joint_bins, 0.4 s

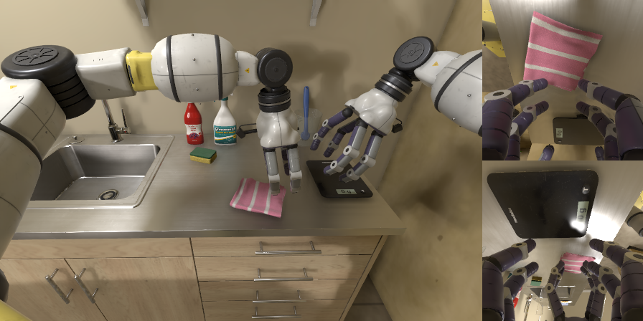R joints 98 12 -81 53 -64 93 23, 830 -5 1022, -18 44 -88, -93 -37 0, 120, tips 30 -72 235, 29 73 235, -29 72 235, -29 -72 235. L joints 110 29 -99 91 -70 81 83, 734 125 975, 5 -16 -99, 93 38 -2, 66, tips 29 46 235, 29 -46 234, -29 -46 235, -29 46 235. Torso joints 520. Camera 154 33 1407, 78 31 -54, 37 -93 0

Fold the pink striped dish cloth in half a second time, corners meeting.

128 128 128 128 128 128 128 152 128 128 128 128 128 128 128 128 128 128 128 128 121 123 137 122 133 138 72 84 128 128 128 128 128 128 128 128 128 128 128 128 128
